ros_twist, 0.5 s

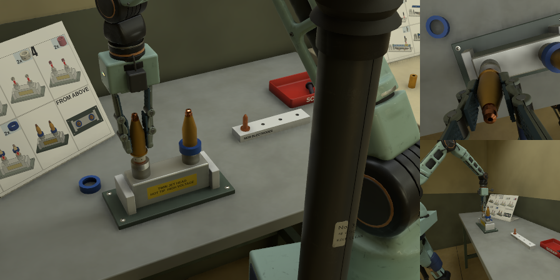R 464 289 163, -1 0 -100, 22 -98 0, 30. Base. Camera -476 335 775, 82 -17 -55, -21 -98 -2

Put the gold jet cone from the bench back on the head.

twist: {linear: {x: 0.000, y: 0.000, z: -0.004}, angular: {x: 0.00, y: 0.00, z: 0.00}}
gripper: {position: 0.021}
cmd_vel: {linear: {x: 0.000, y: 0.000}, angular: {z: 0.000}}
